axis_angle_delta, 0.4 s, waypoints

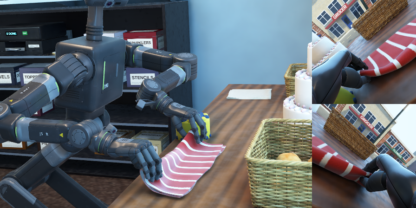R 470 -545 838, 54 -5 -84, 84 1 54, 0, tips 15 46 122, 22 55 127, 4 54 125, -13 47 121, -28 49 109. L 482 -212 830, 34 -6 -94, -93 16 -34, 18, tips 16 -36 126, 21 -68 129, 2 -69 128, -15 -74 127, -33 -73 112. Camera 900 -1663 1315, -34 91 -23, 94 33 -6

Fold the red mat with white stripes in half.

right position: 0.2 1.0 2.9; rotation: -0.54 -0.57 0.62 15.9; thumb: 0.6 3.5 -2.3; index: -0.4 -2.9 -1.5; middle: 0.1 -1.3 -0.7; ring: 0.0 0.0 0.0; little: 0.0 0.1 0.0
left position: 0.0 0.0 0.2; gripper: 9.6; thumb: 0.0 4.9 -0.3; index: 0.0 -3.8 -0.5; middle: 0.2 -3.8 -0.3; ring: 0.3 -3.3 -0.5; little: 0.5 -3.0 -1.0
